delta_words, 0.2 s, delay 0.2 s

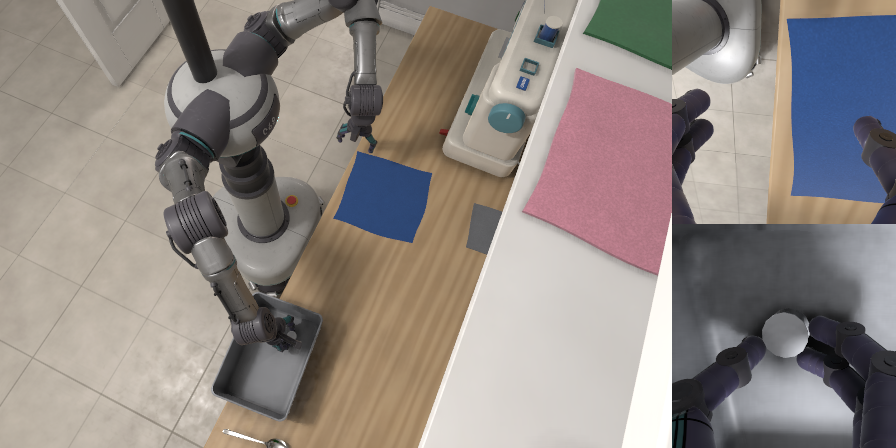R -97 1046 164, 29 95 6, -38 18 -91, 16, tips 0 -14 96, 8 17 98, -8 10 96. L 53 973 598, -6 100 3, 90 7 -42, 64, tips 0 38 96, 8 -38 97, -8 -38 97. Camera 1845, 0 93 37, 100 0 0

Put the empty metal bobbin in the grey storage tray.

R right 0 open 15t500493500i500504499m500513501 L right 0 open 1t500500500i500499499m500499499
